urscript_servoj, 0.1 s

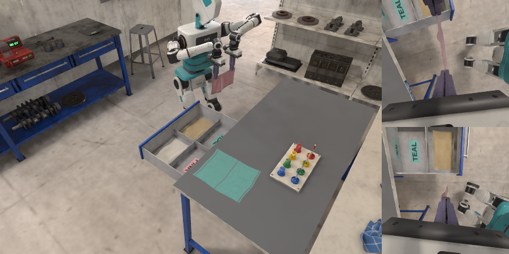R joints 101 32 -81 98 -78 103 -32, 444 -126 1013, 0 1 -100, -98 -17 0, 2. L joints 120 20 -103 97 117 -85 -7, 414 47 1011, 0 0 -100, -98 -17 0, 2. Torso joints 321. Base. Camera 1777 -1154 2052, -63 38 -67, 53 85 -2
servoj([1.7634, 0.5657, -1.4207, 1.7146, -1.3669, 1.7894, -0.5619]) # right
rq_move(251) # right
servoj([2.0882, 0.3465, -1.8008, 1.7013, 2.0485, -1.4769, -0.1205]) # left
rq_move(251) # left
set_torso([0.321])
set_base([0.000, 0.000, 0.0000])

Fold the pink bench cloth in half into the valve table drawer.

servoj([1.7624, 0.5618, -1.4225, 1.7071, -1.3678, 1.7912, -0.5653]) # right
servoj([2.0854, 0.3462, -1.8019, 1.6965, 2.0485, -1.4787, -0.1256]) # left
rq_move(252) # left
set_base([-0.024, 0.000, -0.0086])
